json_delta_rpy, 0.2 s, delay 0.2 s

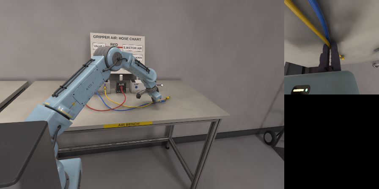R 525 -533 17, 11 -34 -93, 96 28 1, 5. Base. Camera -322 -207 472, 88 -25 -42, -23 -97 8

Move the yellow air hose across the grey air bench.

{"arm": {"position": {"x": -25.8, "y": 18.2, "z": -1.4}, "grip": 0.01}}
